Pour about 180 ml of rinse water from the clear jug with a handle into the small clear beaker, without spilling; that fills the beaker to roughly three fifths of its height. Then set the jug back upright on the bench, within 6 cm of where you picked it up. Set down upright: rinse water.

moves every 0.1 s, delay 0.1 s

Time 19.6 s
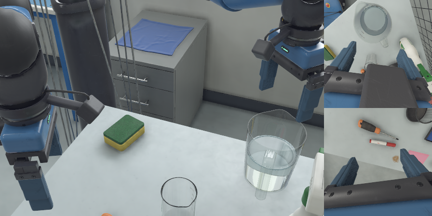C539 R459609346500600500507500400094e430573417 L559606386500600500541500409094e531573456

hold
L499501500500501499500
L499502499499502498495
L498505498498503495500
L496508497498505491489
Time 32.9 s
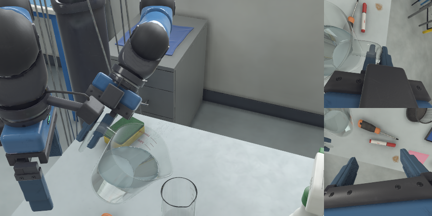C539 R459609346500600500507500400094e430573417 L465625381444563446417457536014e501605491

hold
hold
L501497501499500500500
L502497501500500502500
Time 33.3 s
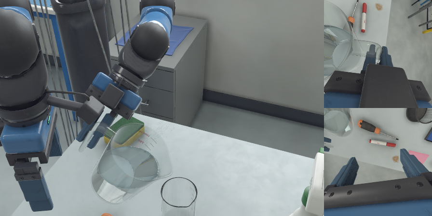C539 R459609346500600500507500400094e430573417 L465625381444563446417457536014e501605491

L503497500501500504500
L505496499502500506500
L506494499503500507500
L507492498503500507500
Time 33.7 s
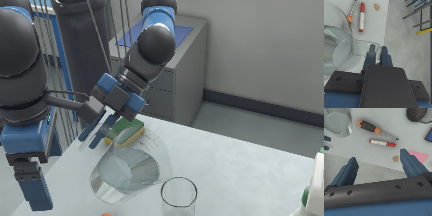C539 R459609346500600500507500400094e430573417 L466624381439560448421449535014e503604490

L507489498503500508500
L506486499503500508500
L506485499502499507500
L505486499502500506500
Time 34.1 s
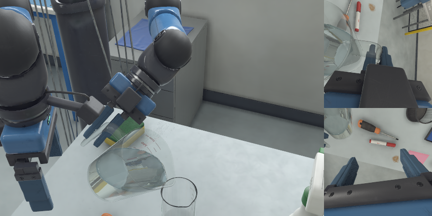C539 R459609346500600500507500400094e430573417 L469620379430553452430435531014e506602486

L504489500502500505500
L503491500501500504500
L502494500
L502495500500500500500
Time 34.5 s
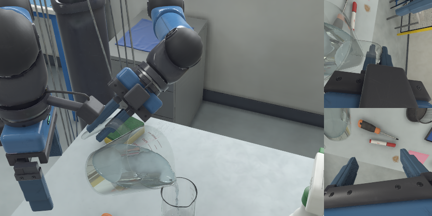C539 R459609346500600500507500400094e430573417 L470617379426549454435429528014e507602484

L501496501500500501500
L501497501
L501497501500500500500
L501496501500500500500
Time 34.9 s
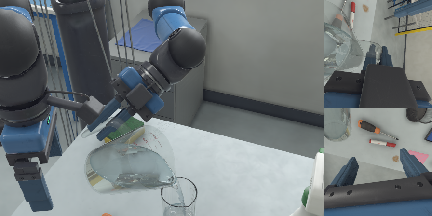C539 R459609346500600500507500400094e430573417 L471616378425548455437428528014e507601484

L501496501500500501500
L501496501
L501496500500500500500
L501496500500500501500
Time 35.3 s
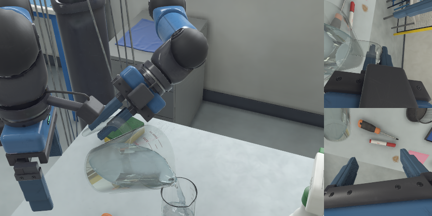C539 R459609346500600500507500400094e430573417 L471615378424547455438426527014e508601483

L501496501
L501496501
L501496501500500501500
L501496501
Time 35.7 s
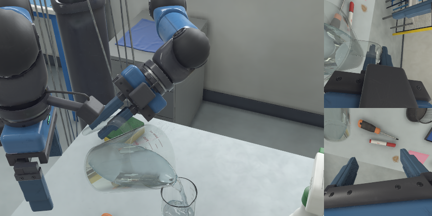C539 R459609346500600500507500400094e430573417 L471614378423546455439425527014e508601483

L501497501
L501497500500500500500
L501496500500500501500
L502496501
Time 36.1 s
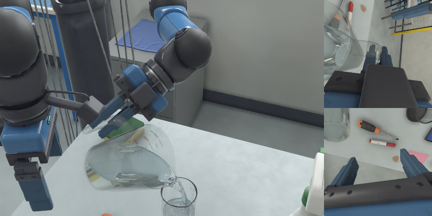C539 R459609346500600500507500400094e430573417 L472613378422545456441424526014e508600482

L502496501500500501500
hold
L501497501
L501497501500500501500
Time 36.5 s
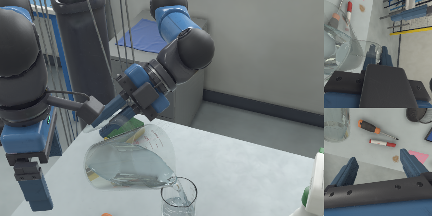C539 R459609346500600500507500400094e430573417 L472613378422544456442422525014e509600482

L501496500
hold
L501497501500500500500
hold
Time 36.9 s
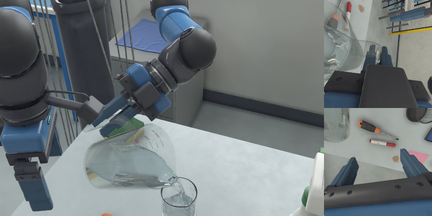C539 R459609346500600500507500400094e430573417 L473612377421543456443421525014e509600481

L498500502499500498500
L496505503498500495500
L493511504496500491500
L491514505495500488500
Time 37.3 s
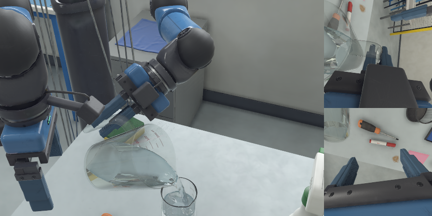C539 R459609346500600500507500400094e430573417 L472613378422545456441423526014e508600482

L490516505494500488500
L492516505494500488500
L494513504496500489500
L495508503497500492500
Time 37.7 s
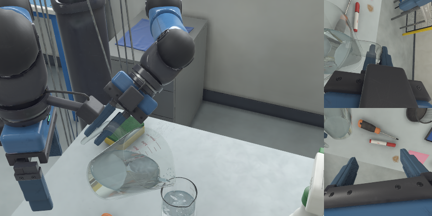C539 R459609346500600500507500400094e430573417 L468621380431554451428438532014e505603487

L497504502497500495500
L499501501498500496500
L499499501
hold
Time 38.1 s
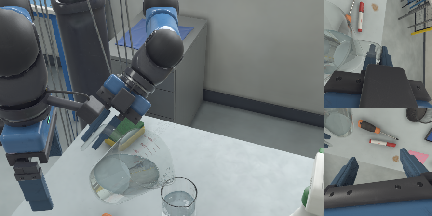C539 R459609346500600500507500400094e430573417 L467624380436558449423446534014e503604489

hold
hold
hold
L501498504
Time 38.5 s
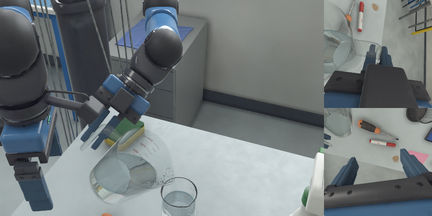C539 R459609346500600500507500400094e430573417 L467624380436558449423446534014e503604489

L502497508499500498500
L505496514498499496500
L508495519498498495500
L513496521498495494500
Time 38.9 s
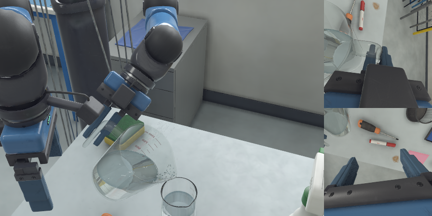C539 R459609346500600500507500400094e430573417 L468624384439560448421449533014e503606494

L518497520497492493500
L523499516496490493500
L526501510497488492500
L527502506498487491500
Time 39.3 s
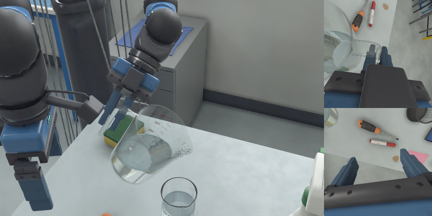C539 R459609346500600500507500400094e430573417 L476623391451563440414457526014e503609503

L527502502498487491500
L527503500498486492500
L526503499499486492500
L526503498499486492500
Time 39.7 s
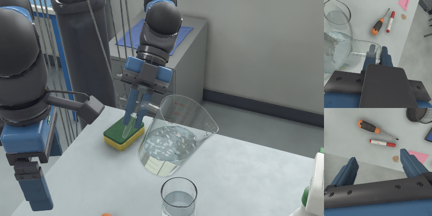C539 R459609346500600500507500400094e430573417 L488625392472566430406468508014e503610510

L527503497499486492500
L527504496500485492500
L526504495501485492500
L526504495502486493500
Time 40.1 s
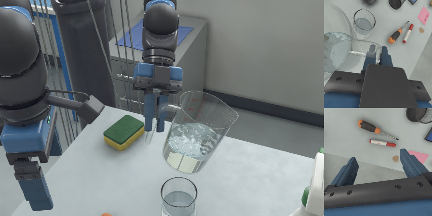C539 R459609346500600500507500400094e430573417 L501627390498567426403479484014e503610510

L526504494502486493500
L526503494502485493500
L525504494502485493500
L525504494502486493500
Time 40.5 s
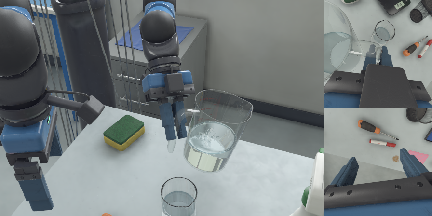C539 R459609346500600500507500400094e430573417 L513630387520569430408488462014e503609504

L525504494503486493500
L526503494504485494500
L525504493504485494500
L525504493504485494500
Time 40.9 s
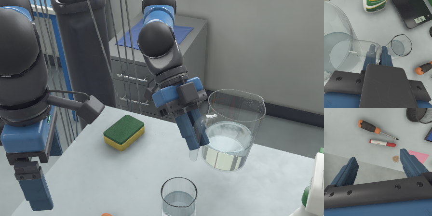C539 R459609346500600500507500400094e430573417 L523632384537569438417496445014e502608498

L525504493504485495500
L525504493504485496500
L525504493504485496500
L526504493504485496500
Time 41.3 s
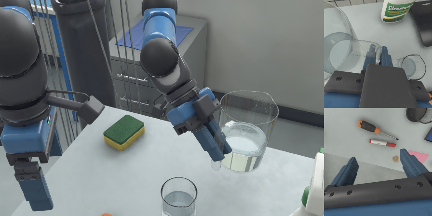C539 R459609346500600500507500400094e430573417 L534635380554569452432503427014e503603487

L526505492504486497500
L526507491504486497500
L525508491503487498500
L523509491502490499500
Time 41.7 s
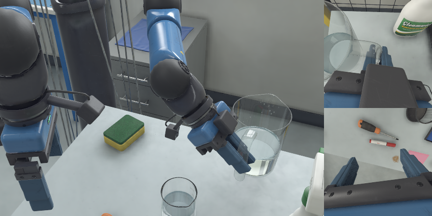C539 R459609346500600500507500400094e430573417 L546639375566569469450508414014e505595473

L519510492502493499500
L513510495
L507509498
L503507500
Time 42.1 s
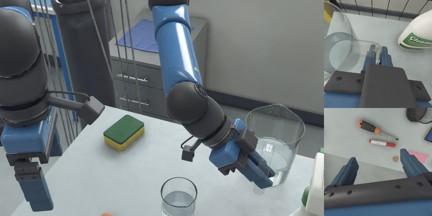C539 R459609346500600500507500400094e430573417 L555644371569568476460509409014e508586462

L500503501
hold
hold
L499498501502500500500
